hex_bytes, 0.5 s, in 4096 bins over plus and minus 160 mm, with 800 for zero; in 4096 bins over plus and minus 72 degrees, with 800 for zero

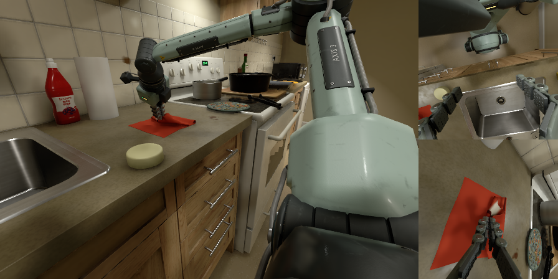R -174 162 614, -14 72 68, 47 -55 69, 2. L -218 -28 58, 0 100 0, -54 0 -84, 116. Camera 1119, 0 39 92, 100 0 0

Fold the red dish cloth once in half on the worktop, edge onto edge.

8567697E382B7FC81FFFE800800800800800800000
